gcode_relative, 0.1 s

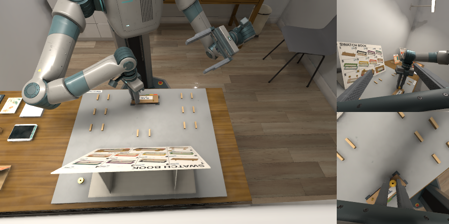R 426 -171 43, 0 0 -100, -97 -26 0, 20. L 512 100 284, 9 -99 -7, -91 -11 39, 128. Base. Camera 925 -255 722, -45 25 -86, 45 89 2

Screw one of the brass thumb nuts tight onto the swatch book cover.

T1 G91 G1 X0.0 Y0.0 Z0.0 A0.0 B0.0 C0.0 S33.7
